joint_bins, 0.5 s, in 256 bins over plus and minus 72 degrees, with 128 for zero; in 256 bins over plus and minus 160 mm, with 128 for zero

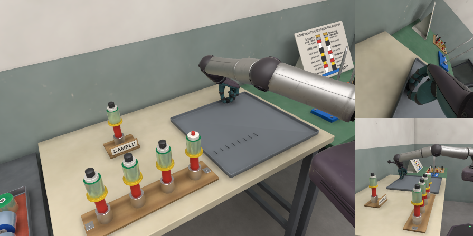R joints -36 83 -50 30 13 78 96, 722 172 21, 0 0 -100, 26 -96 0, 18, tips 15 30 125, 24 64 126, 7 62 126, -10 40 66, -21 39 60. Torso joints 630. Base. Camera -308 597 628, 83 -14 -53, -21 -97 -7

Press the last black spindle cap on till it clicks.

128 127 128 128 128 128 127 1 129 138 124 127 123 126 127 124 126 128 128 125 128 128 126 128 128 128 128
